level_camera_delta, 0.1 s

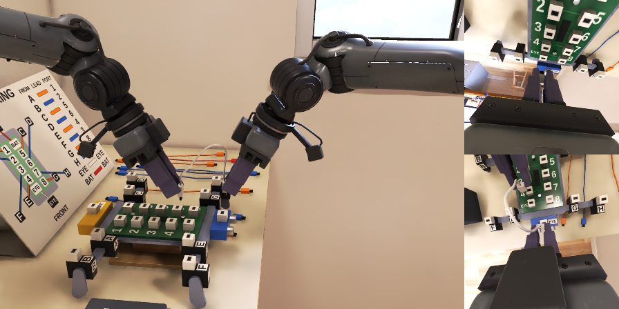R 0 354 717, -49 87 5, 11 0 99, 13. L -105 354 706, 51 86 -6, 12 0 99, 13. Base. Camera 504, 0 38 92, 100 0 0

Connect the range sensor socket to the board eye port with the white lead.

R497510502501500501487 L509511499500500500488 B500500500
